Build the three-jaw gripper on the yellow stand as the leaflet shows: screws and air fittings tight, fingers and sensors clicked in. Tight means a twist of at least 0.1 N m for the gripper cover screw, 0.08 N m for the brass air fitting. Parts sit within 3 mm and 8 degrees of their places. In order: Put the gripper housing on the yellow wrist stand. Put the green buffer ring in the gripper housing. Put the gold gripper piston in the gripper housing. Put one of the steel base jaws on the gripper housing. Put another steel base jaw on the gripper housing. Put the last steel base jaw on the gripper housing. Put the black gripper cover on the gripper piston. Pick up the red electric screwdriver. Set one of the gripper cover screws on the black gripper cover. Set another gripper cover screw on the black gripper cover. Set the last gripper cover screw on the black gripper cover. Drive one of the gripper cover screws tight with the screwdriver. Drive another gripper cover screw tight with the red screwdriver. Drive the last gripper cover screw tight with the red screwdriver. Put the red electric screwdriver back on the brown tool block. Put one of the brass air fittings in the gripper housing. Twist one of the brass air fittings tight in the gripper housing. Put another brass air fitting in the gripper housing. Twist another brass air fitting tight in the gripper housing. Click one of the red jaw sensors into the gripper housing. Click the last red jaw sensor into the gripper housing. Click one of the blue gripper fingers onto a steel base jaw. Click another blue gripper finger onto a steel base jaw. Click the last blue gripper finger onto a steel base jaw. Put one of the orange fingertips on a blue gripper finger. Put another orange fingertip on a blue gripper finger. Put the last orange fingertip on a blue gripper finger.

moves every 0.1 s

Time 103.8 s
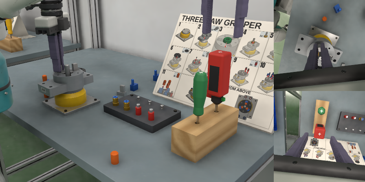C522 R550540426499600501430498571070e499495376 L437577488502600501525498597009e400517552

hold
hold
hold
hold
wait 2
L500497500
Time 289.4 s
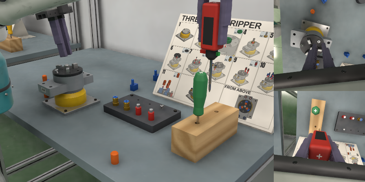C522 R546545429499600501430498571042e501501374 L443565494519598495536498593016e388515557

L515488493500499500500
L523493490500499500500
L527498488500498499500
L528502486
L529503485499499498507
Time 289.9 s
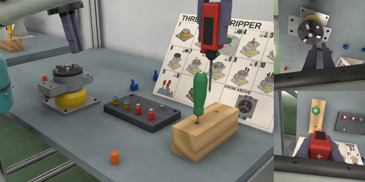C522 R546545429499600501430498571042e501501374 L455562488520598495534498594016e401513552

L530503484499498498500
L531502485
L530503485500498499500e523497484
L529504486
L529503487500499498500
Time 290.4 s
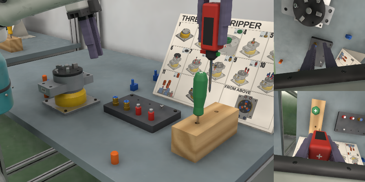C522 R546545429499600501430498571042e501501375 L471564480521598495531498595023e414513542

L529503487499498498500
L529504486
L530505486500499499500
L531506487500498498500
L530509488
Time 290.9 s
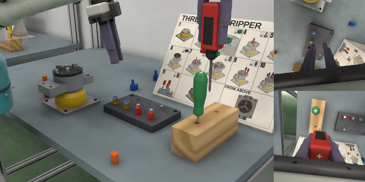C522 R546545429499600501430498571042e501501375 L488567472523597495528498596023e425514531

L529513488500499498500
L529514488500498498500
L529514489
L529515490499499499500
L529516490499498498500e512505478
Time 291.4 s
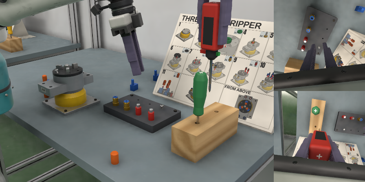C522 R546545429499600501430498571042e501501375 L503574466524597495526499597023e433518519

L529517490500498498500
L529516490500498498500
L526517490
L522520492500499498500
L515522494500498498500
